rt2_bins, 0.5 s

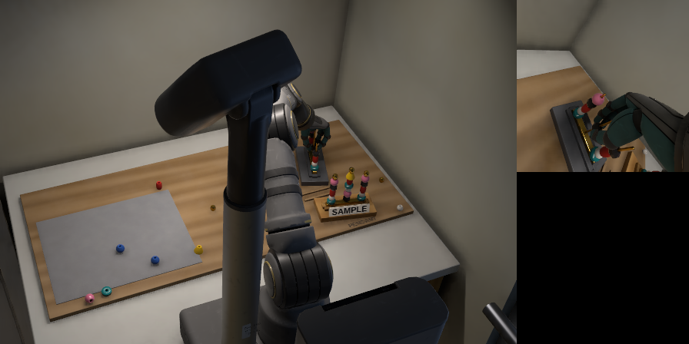R 544 -282 86, 0 -1 -100, 12 -99 1, 10, tips 13 28 104, 20 50 105, 6 52 105. Base. Camera -589 386 1160, 68 -31 -67, -38 -92 5

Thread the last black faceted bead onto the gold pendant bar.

0 128 127 167 128 128 128 202 128 119 130 129 134 129 128 135 130 128 128 128
